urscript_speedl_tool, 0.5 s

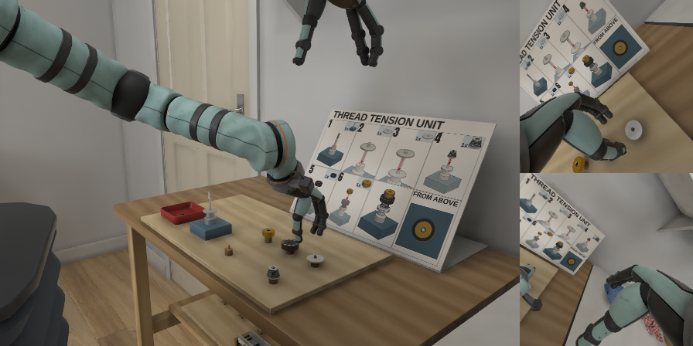R 95 -14 541, 0 100 0, 94 0 35, 81, tips 13 -10 103, 18 89 104, 3 89 105. L 88 294 714, -1 100 0, -68 -1 -74, 40, tips 12 -13 105, 20 -66 106, 6 -66 105. Base. Camera 367, 0 24 97, 100 1 0

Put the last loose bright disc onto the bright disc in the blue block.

speedl(in_tool([-0.001, 0.000, 0.000, 0.00, 0.00, 0.00]), a=5) # right
rq_move(0) # right
set_thumb([0.000, 0.000, 0.000]) # right
set_index([0.000, 0.000, 0.000]) # right
set_middle([0.000, 0.000, 0.000]) # right
speedl(in_tool([0.029, -0.002, 0.080, 0.01, -0.01, 0.00]), a=5) # left
rq_move(127) # left
set_thumb([0.000, 0.000, 0.000]) # left
set_index([0.000, 0.000, 0.000]) # left
set_middle([0.000, 0.000, 0.000]) # left
set_base([0.000, 0.000, 0.000])
